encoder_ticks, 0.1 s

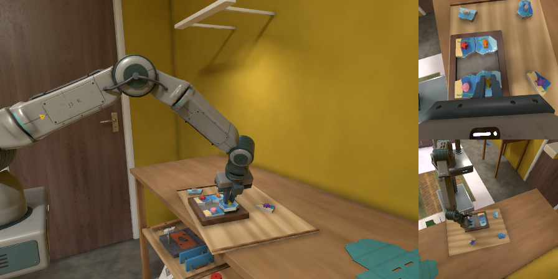R joints 15 60 3 73 -142 -54 -116, 703 -24 61, 11 52 -85, 98 -21 0, 12. Torso joints 555. Camera 212 -793 423, 48 86 -17, 87 -49 -4
2213,2728,2081,2884,430,1438,731,12,555

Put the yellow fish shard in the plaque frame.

2214,2735,2082,2884,432,1443,726,0,555
